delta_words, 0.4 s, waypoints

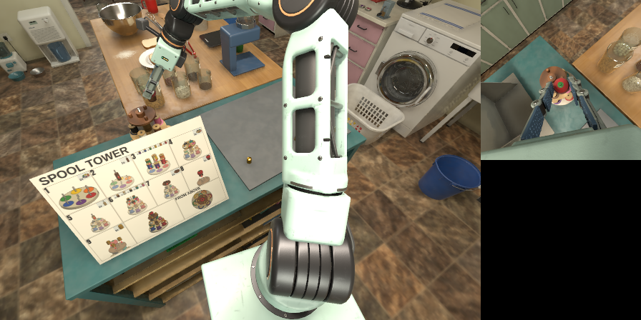R -289 440 601, -59 81 -2, -3 0 100, 37. Base. Head -18 54. Camera 696, 0 81 58, 100 0 0

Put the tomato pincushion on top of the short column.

R left 45 down 1 near 29 ccw 3 close 11 B500500500 E503499
